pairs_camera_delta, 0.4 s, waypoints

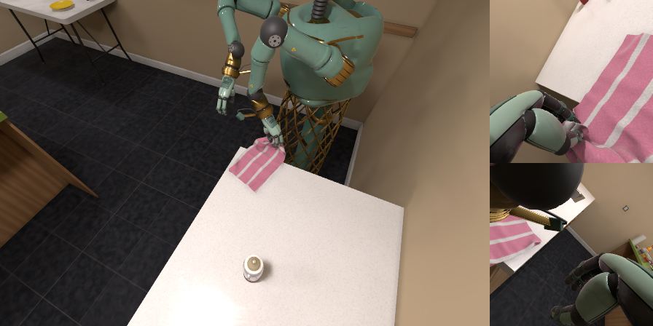R -65 -208 855, 0 59 80, -49 70 -52, 34, tips 13 16 105, 18 63 105, 3 63 105. L 106 -82 866, 9 51 86, -69 -59 42, 2, tips 14 -36 102, 18 -51 105, 4 -50 104. Camera 714, 0 -57 -82

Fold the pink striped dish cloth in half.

R: position x=+0 y=+32 z=+4 rotation rx=-11.1 ry=-5.6 rz=-7.6 grip=-16 thumb thumb_x=+0 thumb_y=+7 thumb_z=+0 index index_x=+0 index_y=-9 index_z=+0 middle middle_x=+0 middle_y=-9 middle_z=+0 | L: position x=+2 y=+4 z=-6 grip=-2 thumb thumb_x=+1 thumb_y=-11 thumb_z=-5 index index_x=-1 index_y=+11 index_z=-4 middle middle_x=+0 middle_y=+5 middle_z=-2
